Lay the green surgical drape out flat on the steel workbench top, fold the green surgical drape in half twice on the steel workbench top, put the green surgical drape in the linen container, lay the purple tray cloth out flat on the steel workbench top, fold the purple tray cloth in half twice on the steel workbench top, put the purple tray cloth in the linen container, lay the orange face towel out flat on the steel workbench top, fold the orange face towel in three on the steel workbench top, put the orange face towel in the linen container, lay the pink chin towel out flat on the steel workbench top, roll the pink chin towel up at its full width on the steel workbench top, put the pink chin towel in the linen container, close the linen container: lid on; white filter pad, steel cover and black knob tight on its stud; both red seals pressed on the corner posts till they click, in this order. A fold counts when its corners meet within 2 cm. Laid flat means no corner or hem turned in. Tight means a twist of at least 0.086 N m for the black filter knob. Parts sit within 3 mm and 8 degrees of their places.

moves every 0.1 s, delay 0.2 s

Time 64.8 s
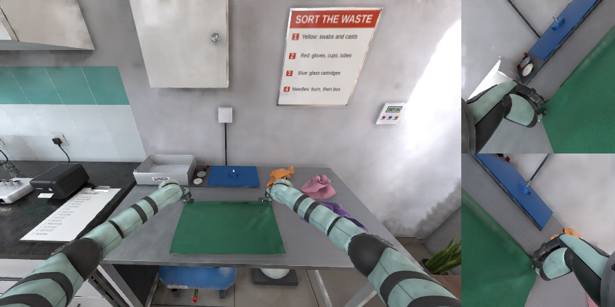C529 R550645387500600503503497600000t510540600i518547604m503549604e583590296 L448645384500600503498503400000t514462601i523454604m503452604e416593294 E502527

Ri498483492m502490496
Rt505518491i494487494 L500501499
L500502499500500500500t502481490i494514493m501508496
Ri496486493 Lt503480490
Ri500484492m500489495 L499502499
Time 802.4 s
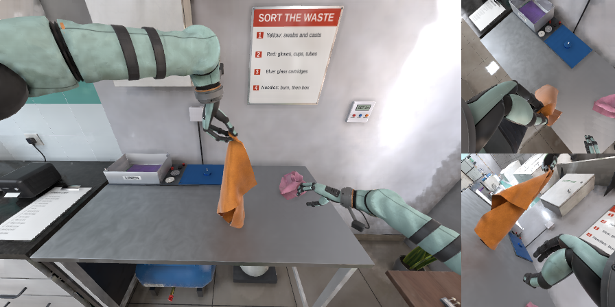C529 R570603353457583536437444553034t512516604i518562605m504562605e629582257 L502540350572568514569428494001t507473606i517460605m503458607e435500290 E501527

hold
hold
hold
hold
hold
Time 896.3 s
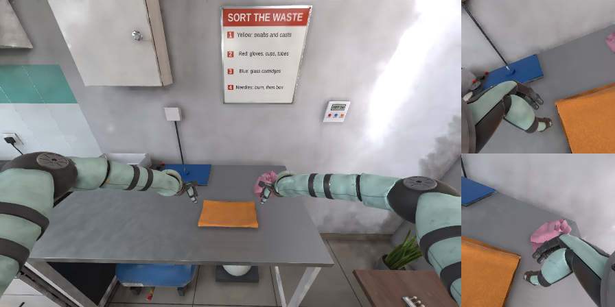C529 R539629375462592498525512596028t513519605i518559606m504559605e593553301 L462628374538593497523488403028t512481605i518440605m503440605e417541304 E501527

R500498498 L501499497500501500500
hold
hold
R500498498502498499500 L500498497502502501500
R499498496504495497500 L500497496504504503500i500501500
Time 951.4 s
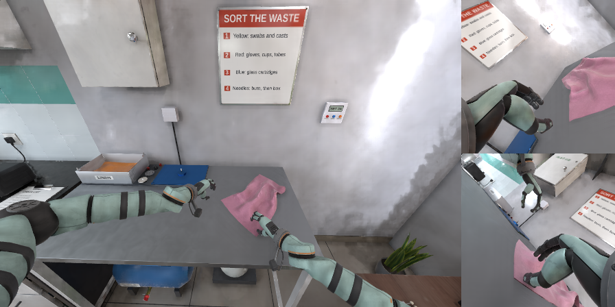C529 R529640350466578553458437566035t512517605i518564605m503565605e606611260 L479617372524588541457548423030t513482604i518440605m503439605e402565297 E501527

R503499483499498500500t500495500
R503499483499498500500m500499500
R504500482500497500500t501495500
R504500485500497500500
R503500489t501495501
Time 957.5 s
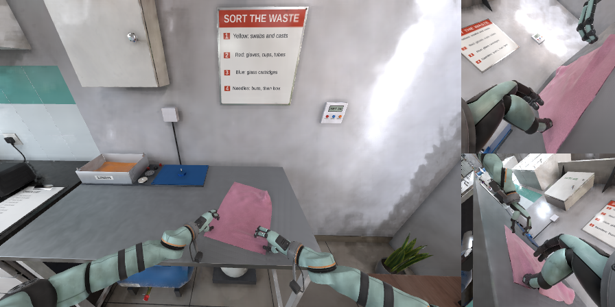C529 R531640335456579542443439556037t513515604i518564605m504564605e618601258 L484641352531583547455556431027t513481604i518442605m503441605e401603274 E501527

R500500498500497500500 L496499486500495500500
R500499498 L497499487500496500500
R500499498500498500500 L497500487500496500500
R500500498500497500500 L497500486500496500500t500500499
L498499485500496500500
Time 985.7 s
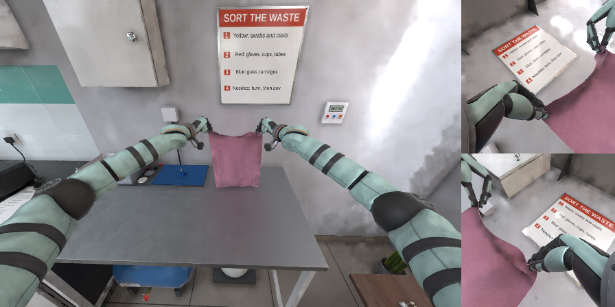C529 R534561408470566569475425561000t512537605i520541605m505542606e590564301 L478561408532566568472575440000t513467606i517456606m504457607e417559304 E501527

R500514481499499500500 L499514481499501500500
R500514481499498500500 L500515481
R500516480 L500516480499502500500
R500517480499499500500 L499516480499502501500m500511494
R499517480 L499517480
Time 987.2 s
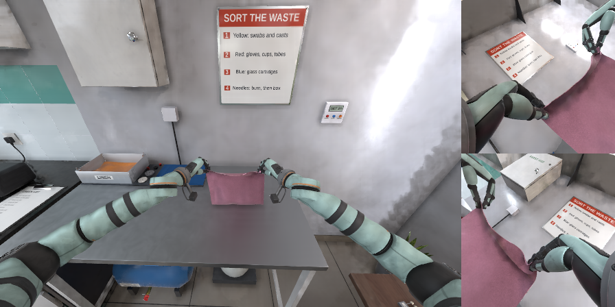C529 R534592376468570564469428563000t512537605i520541605m505542606e606595280 L477593376534570563467571438000t513467606i517456606m503457607e399589285 E501527

R500520479 L499519478499502500500
R500518480499499500500 L500518480
R500510487 L500510488e498505492
L500502495
hold
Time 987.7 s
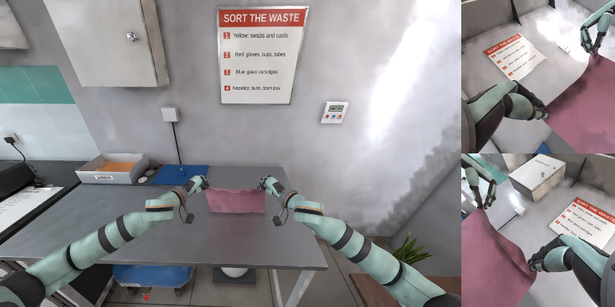C529 R533603365467571563468429563000t512537605i520541605m505542606e607602271 L477604365535571561465570438000t513467606i517456606m503457607e397596277 E501527

hold
L500499500
hold
R500497499
R500497500
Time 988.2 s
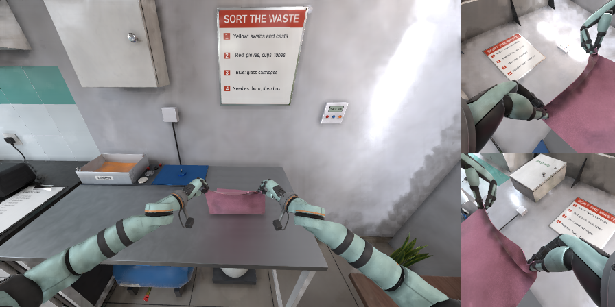C529 R533604365467571562468429563000t512537605i520541605m505542606e607603271 L477605365535571561465570438000t513467606i517456606m503457607e397596277 E501527

hold
hold
hold
R500507490 L500506489
R500516481499499499500 L499515480499501501500
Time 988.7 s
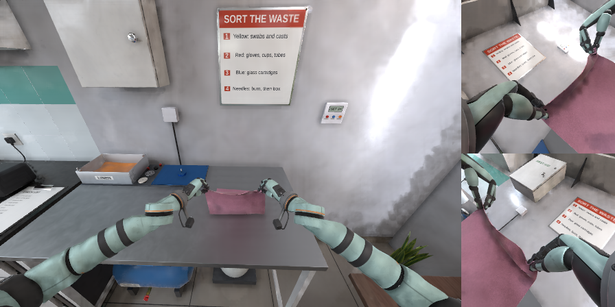C529 R533603365467571562468429563000t512537605i520541605m505542606e607602271 L477605365535571561465570438000t513467606i517456606m503457607e397596277 E501527

R500519476 L499518476
R500520476 L500519476
R500520477499499500500 L500520477499501500500
R499520477499498499500 L500520478
R499520478 L500520478499501501500
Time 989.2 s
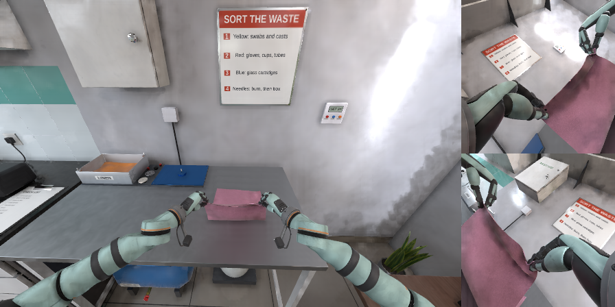C529 R533613355467572561467430563000t512537605i520541605m505542606e608608263 L477614355535572560464569438000t513467606i517456606m503457607e396603269 E501527

R499519479499499500500 L500519478
R500518479 L500518479499501500500
R500518480499499499500 L500517481499502500500
R499517482 L500516483
R499515484499499500500 L499516484499501501500
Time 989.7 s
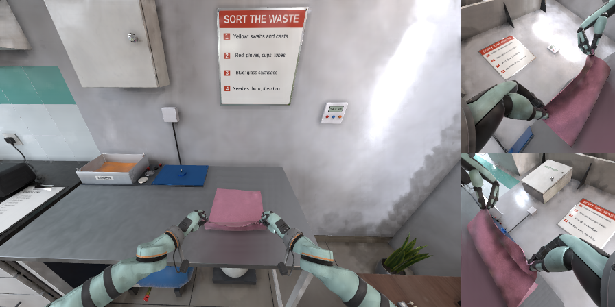C529 R533624344466573559465432564000t512537605i520541605m505542606e607614251 L477625343536573558462568437000t513467606i517456606m503457607e396610258 E501527

R500514486 L500515485e500505487
R500514487499500499500 L500514487e501506488
R500513487499500499500 L500513488
R500512488 L499512488499500501500
R500510489499499500500 L499511488
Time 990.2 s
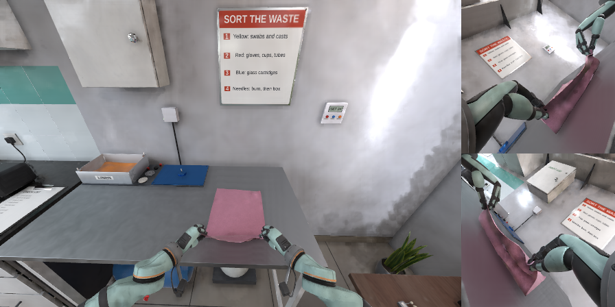C529 R533633336467574558463433565000t512537605i520541605m505542606e606618242 L477634335536574557461567437000t513467606i517456606m503457607e396614249 E501527

R500509489 L499510489
R500509489 L500508490500501500500
R500507490 L500507490
R500506490 L500506490
R500505491 L500505490
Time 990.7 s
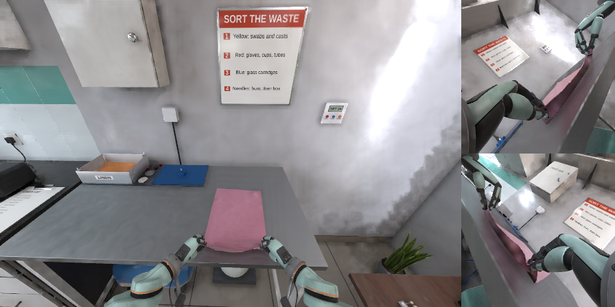C529 R533639330466575557463434565000t512537605i520541605m505542606e605620235 L476640330536575556460566437000t513467606i517456606m503457607e398617242 E501527

R500503493 L500503493
R500501496 L500501496
R500500498 L500500498
hold
hold
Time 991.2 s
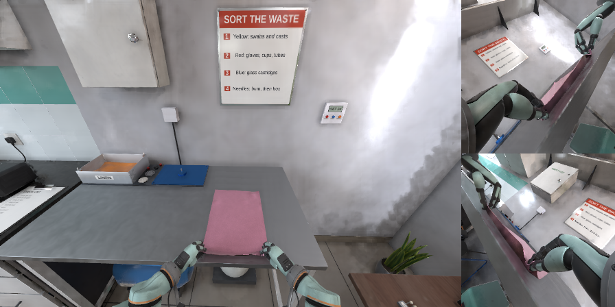C529 R533642327466575557463434565000t511537605i520541605m505542606e604621231 L476643326536575556460566437000t513467606i517456606m503457607e399618238 E501527

L500499499
R500499499
L500499500
L499499501
hold
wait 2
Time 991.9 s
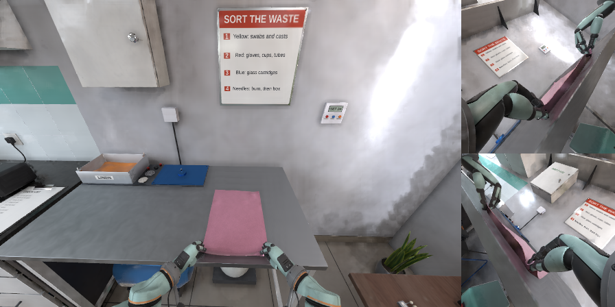C529 R533642327466575557462434565000t511537605i520541605m505542606e604621231 L476643327536575556460566437000t513467606i517456606m503457608e399618238 E501527

hold
R500498500t503518493i496489495m499493496 L501498499t501477492i499515494m501509495
R499496500t502511496i497493497m499495497 Lt500486495i500509496m500505496
R498494500t502497499i497504500m499504499 L502497500t500500498i501497500m500495499
R498493501t502499500i497505501m500499499 L502496500t499498499i501499500m499501498
R499493501t503494499i498506500m500505499 L501495500t499502498i499497499m500496498
R500494500t502497499i498503500m500502499 L500494499t499500498i499500499m500499498
R503495497t502492498i498508499m500508499 L497495497t499505497i499494498m500493498
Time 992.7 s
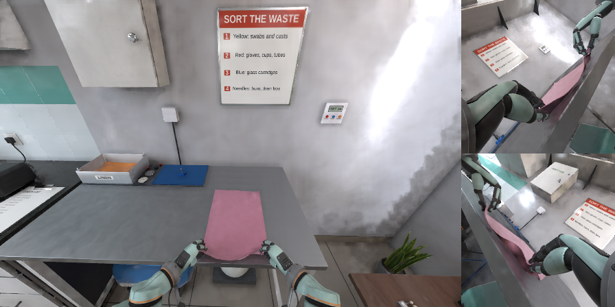C529 R532640327466575557463434565000t511535605i519544605m503544606e604621232 L477642326536575556460566437001t514468605i518454606m503454606e399618238 E501527

R506496493t501496500i499504500m500503500 L494497494t499502500i500498500m500498500
R508497490t500493500i501507500m500506500 L492497491t500507501i500493501m500493501
R509498489t499496501i501503501 L490497489i500495501
R510498488t499491500i501508500m500509500 L489497489t500510500i500490500m500490500
R512496488t499492500i500508500m500509500 L488497489t500509500m500492500
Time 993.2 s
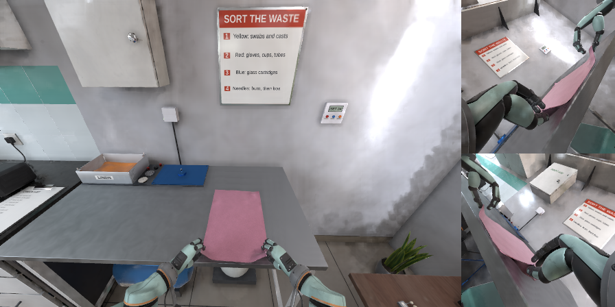C529 R534638325466575557462434565010t514528604i517551605m503550605e607619229 L474641324536575555460566437009t512471604i517450605m503450605e396616236 E501527

R511491490t500493500 L489492490
R509488492 L491488492
R507487495e511490499 L493487495t500501500i500499500
R505488498 L495488497
R502493499 L498492499
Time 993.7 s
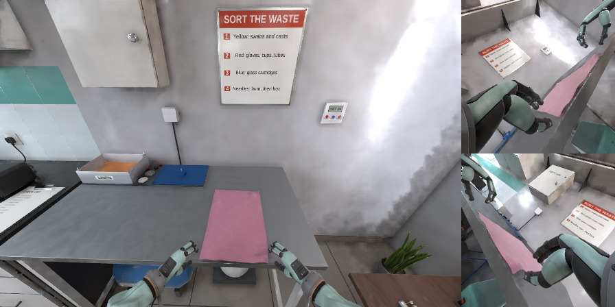C529 R541635319466575557462434565029t513518604i517560605m503561605e613614224 L468637319536575556460566437029t512482604i517440605m503440605e390611230 E501527

R500497499
hold
hold
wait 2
R501499501
L500498500
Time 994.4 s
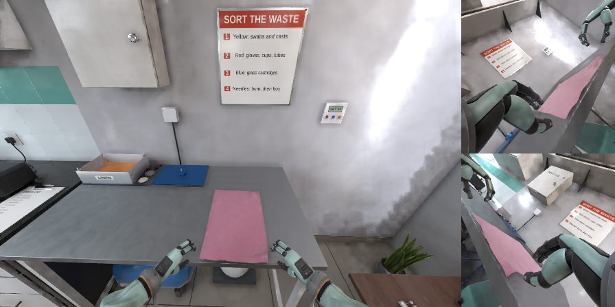C529 R541633319466575557462434565030t513518604i517561605m503561605e614613224 L467635319536575556460566437030t512482604i518440605m503440605e389610230 E501527

hold
hold
hold
R494499504500500499500 L506498504499500500500
R487499509499500499500 L514498509499500501500
R480500515498500499500t500501500i500499500m500499500 L522499515499501502500
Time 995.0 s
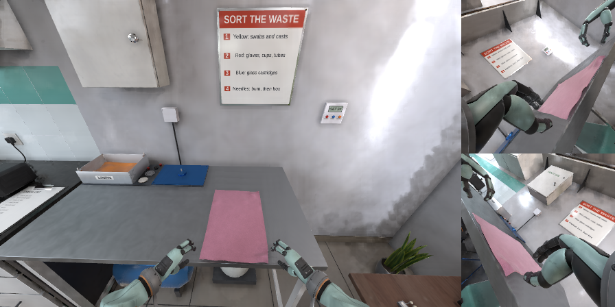C529 R541633320466575557462434565030t513518604i517561605m503561605e614613226 L468635319536575555460566437030t512482604i518440605m503440605e390611232 E501527

R475501519498500499500m500501500 L529500520498501502500t500499500i500501500
R475501520497500498500t500505499i500497499m500499500 L530500520497501501500m500501500e515505539
R477501517497500498500t500501500i500499500 L528500518497502501500e515502537
R479501514498500499500t500503500i500498500 L524501515497502502500
R482502512498500499500t500499501i500500501 L520501512497501502500
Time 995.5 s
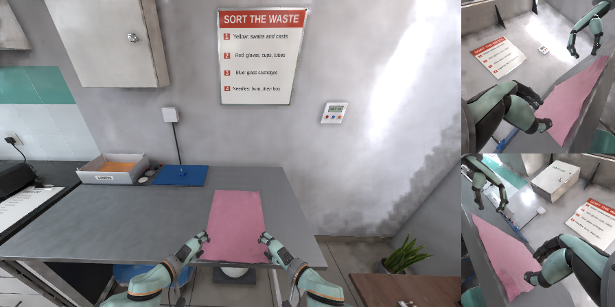C529 R531634328468578554461437567028t513519604i517559605m503561605e607618237 L480635327535578553458563435029t512481604i517440605m503440605e396614246 E501527

R485502509497500498500t500502500i500499500 L516501509498501502500t500499500m500501500
R489503506497500498500t500499500i500501500m500499500 L512502507498502502500
R493504504498500499500 L507503505498501502500t500495499i500503499m500502499
R497505503498500499500i500501500 L504504502498501501500t500499500i500501500m500501500
R499506501 L501506500
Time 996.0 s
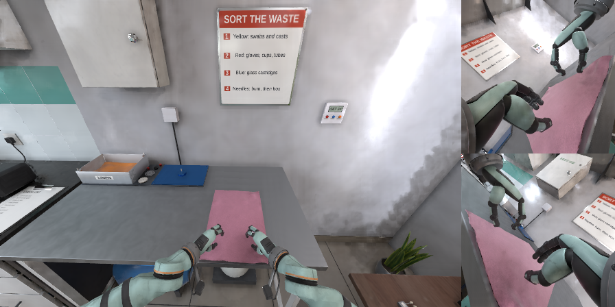C529 R521636334471581550459442570025t513521604i517558605m503560605e600621247 L490637334533581548453558433027t513481604i517441605m503441605e403615259 E501527

R500508499 L500507499m500499501
R501507498 L500506498t500501500
R500504499 L500504499
R500502500 L500502499
hold
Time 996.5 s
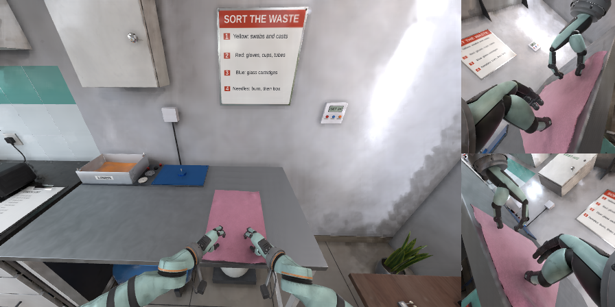C529 R521641335471582549459443571026t513520604i517559605m503559605e598621248 L491641335533582546452557433025t512479604i517442605m503441606e404615260 E501527

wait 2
Rt500497501
L500500500t500501501
Rt499497501
R500500499t499496501 L500500499t500502501
hold
Lt500504500
Rt500495501
Lt500505500
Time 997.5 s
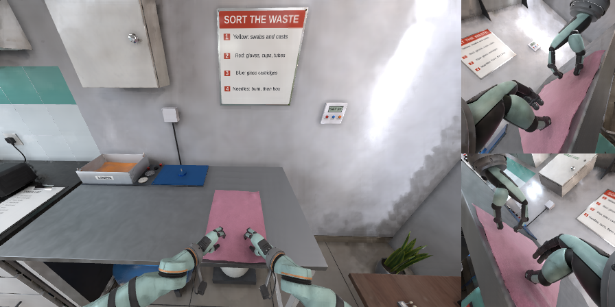C529 R520641335471582549459443571024t513522604i517559605m503559605e598622248 L491642335533582546452557433024t513478604i517442605m503441606e404616260 E501527

R501499498t500494501 L500499498
R501499496 L500499496
R500500494t500494500 L500500493t501505501
R500500491t500494500 L500500490
R500499490t500493500 L500499490t501506501
R500499491 L500499490
R500500491 L500500490t500506501
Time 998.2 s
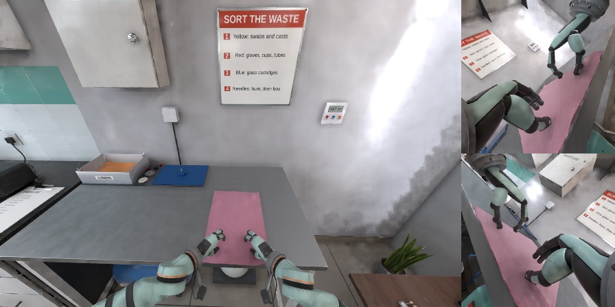C529 R521641332471582549459443571026t512521604i517559605m503559605e598622246 L491642332533582546452557433024t513479604i517442605m503441606e404616257 E501527

R499500491 L499500491
R500500492 L499500492t500506501
R500500494t501495501 L500500494
Lt500507501
hold
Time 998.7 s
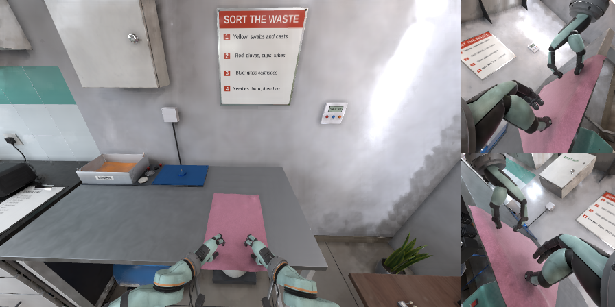C529 R521641328471582549459443571026t512520604i517559605m503559605e599623242 L491642328533582546452557433025t513479604i517442605m503441606e403617254 E501527

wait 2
L500500499
R500498499t501494502 L500499499t500508501i500499500
R500495499501500501500t501493502 L500495499
R500491499502501501500t501492501i500501500m500502500 L500491499501499499500t500509501i500498500m500498500
R500486497503501501500 L500486498503498498500t499507501
R501484494504501503500t499499499i500503500m500503500 L500484495504498497500t499500500i500497500m500497500
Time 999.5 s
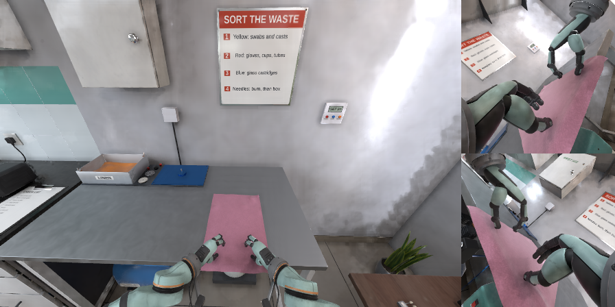C529 R521640328471582549459443571029t513518605i517559605m503559605e599623241 L491641327533582546452557433029t513483605i517441605m503441606e403617253 E501527

R503487489508502506500t499503499 L499487490508498494500t500496499i500498500
R504490483512502508500t499503499i500503500m500503500 L497491484511499491500t500497499i500497500m500497500
R505493476513501509500 L496493477512499489500t500498499
R504498472512501509500t500498500i500504500m500504501 L495498473511498490500t500502500i500497500m500497500
R501506472507503506500t500497500m500503500 L496506472506497494500t500503500i500497500m500497500
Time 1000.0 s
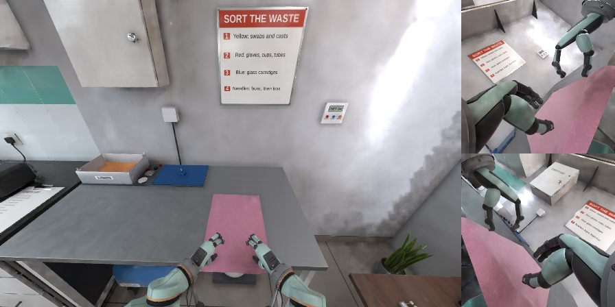C529 R522634323466573559466432565035t513515605i517562605m503562605e596625230 L490635323539574556460568438034t513485605i518438605m503438606e405621242 E501527

R500513476502504504500t500497500i500503500m500503500 L498514476502497496500i500497500m500497500
R500520486501503503500t500495500i500505500m500504500 L499520485501497497500t500505500i500495500m500495500
R499524495502501502500t500497500i500503500m500503500 L500523495501498497500t500503500i500497500m500497500
R500523501503501502500t500494500i500506500m500506500 L500522501503499498500t500506500i500494500m500494500
R500518505503501502500t500497500i500502500m500503500 L500519505503499499500t500503500i500498500m500498500
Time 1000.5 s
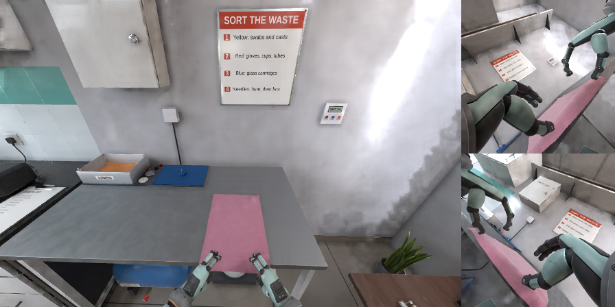C529 R523638312462562569477422558042t513512605i518567605m503567605e582627206 L489640312544562565471578444042t512488605i518433605m503433606e419627214 E501527

R500510509t500496500i500504500m500504500 L501511509502500499500t500504500i500496500m500496500
R500502513 L501503513
R500500516 L501500516
R501500516t500502500i500499500m500499500 L500499516t500499500i500501500m500501500
R501499512t501507500i500496500m500497500 L500498511
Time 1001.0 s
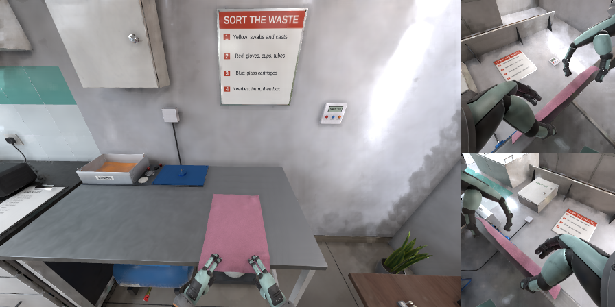C529 R523646315461558571479419555053t512507605i518572605m503572605e573629206 L489648315545558568474581448053t512493605i518428605m503428606e432629211 E501527

R501496505t500503500i500497500 L500496504t500496500i500504500m500504500
R500492498t500504500i500495500m500495500 L500493498t500496500i500505500m500505500
R500489495t500507500i500492500m500492500 L501489494t500492500i500508500m500509500
R500488495t500501500i500498500m500497500 L501488494t500490500i500510500m500506500
R500489497t500505500i500497500m500499500 L500489497t500490500i500505500m500506500
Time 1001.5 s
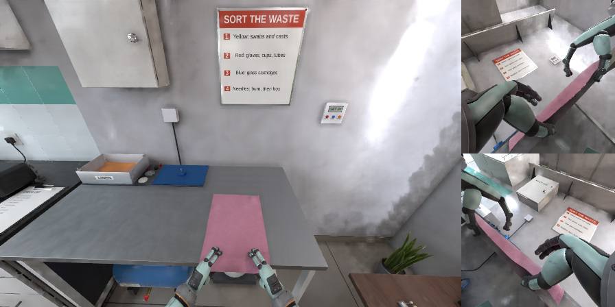C529 R523645319461559571479419555047t513510605i518569605m503570605e575630210 L489647320545559567474581447048t512491605i518431605m503430606e430630215 E501527

R500492498501500500500t500501500i500497500m500497500 L500491499t500496500i500505500m500506500
R500494499t500504500i500495500m500495500 L500494500t500496500i500504500m500506500
Rt500504500i500495500 Lt500498499m500502499
Rt500505500i500495500m500495500 L500498500t500500499i500501500m500502500
Rt500502500i500498500m500499500 Lt500499500i500501500
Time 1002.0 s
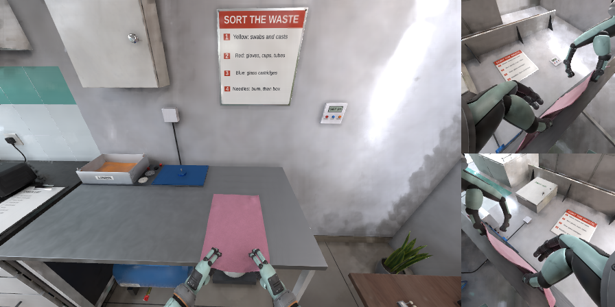C529 R523641318461558572479419555035t513515605i518563605m503563605e577629209 L490642318545559567474581447028t512481605i518440605m503441606e426629215 E501527

Rt500508498i500494499m500497499 Lm500501500
Rt500501500i500499500m500499500
Rt500507499i500495499m500497500
Rt501511497i500493498m500496499
Rt500499500i500501500m500499500
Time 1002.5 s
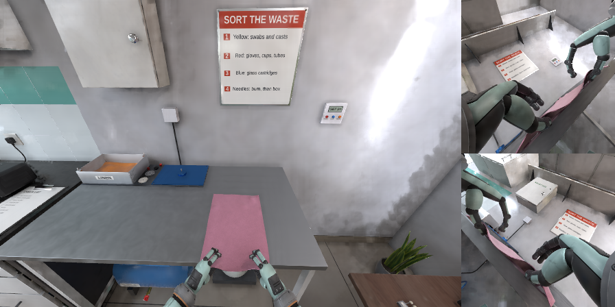C529 R523641318461558572479419554023t513522604i518556605m503559605e577629209 L490642318545559567474581447024t513479605i518443605m503442605e426629215 E501527

hold
hold
hold
hold
R501500499t500500501m500499500 L499500499t500498500i500501500m500501500
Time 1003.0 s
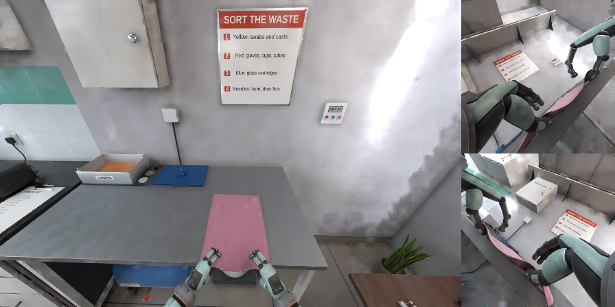C529 R523641318461558572479419554022t513523604i518557605m503557605e577629209 L490642318545559567474581447024t513479605i518443605m503442605e426629215 E501527

R501501498t500501500i500499500m501500500 L499501498t500497500i500502500
R501502498t501507498i500496499m500498499 L499502497t501491498i500505499m500503499
R501503497t500505500i500496500m500496500 L499503497t500496500i500505500m500505500
R500502497i500496500 L499503498t500496500i500505500m500505500
R500501498m500496501 L499502498m500504501
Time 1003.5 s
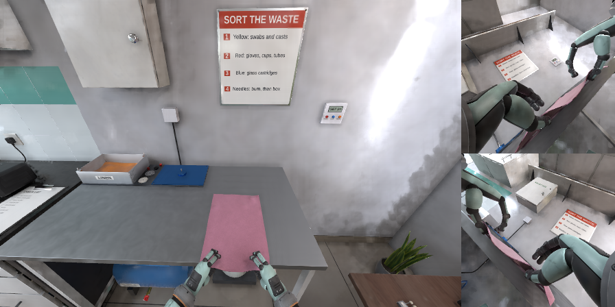C529 R523642317461558572479419554021t513523604i518556605m504557605e577629208 L489643317545559567474581447019t513476604i518445605m503444605e427629214 E501527

Rt500503500i500496500m500496500 Lt500497500i500505500m500505500
Rt500505500i500496500m500495500 Lt500496500i500505500m500505500
R500499500i500496500m500495500 Lt500496500i500505500m500506500
Rt500504500i500496500m500495500 Lt500496500i500505500m500505500
Rt500505500i500496500m500495500 Lt500496500i500505500m500506500
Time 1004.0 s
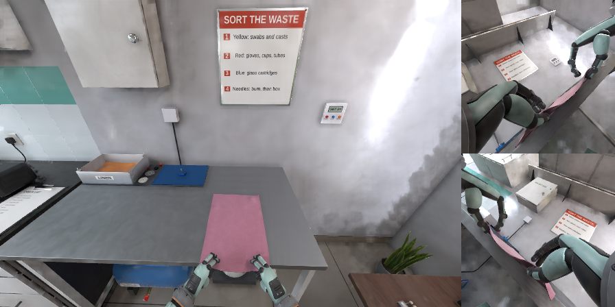C529 R523643317461558572479419554010t513528604i518550605m503550605e576629207 L489644317545559567474581447007t513471604i518452605m503451605e428629213 E501527

Rt500505500i500496500m500495500 Lt500496500i500506499m500506499
Rt500505500i500495500m500495500 Lt500495500i500506499m500506500
Rt500506500i500495500m500494500 Lt500494500i500506498m500505500
Rt500508499i500494499m500493499 Lt500494498i499505498m500502499
Rt500503499i500493498 Lt501485495i499510496m501506497
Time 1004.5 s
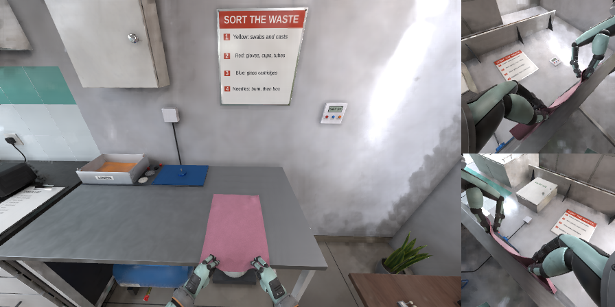C529 R523643317461558572479419554000t513533605i518546606m503544606e576629207 L489644317545559567474581447000t513468605i518456606m503458606e428629213 E501527

Rt500512496i499492497m501495497 Lt502477491i498514494m501508495
Rt501521493i499487495m501491495 Lt502475491i498514494
Rt502527490i498485493m501490494 Lm501508496
hold
hold
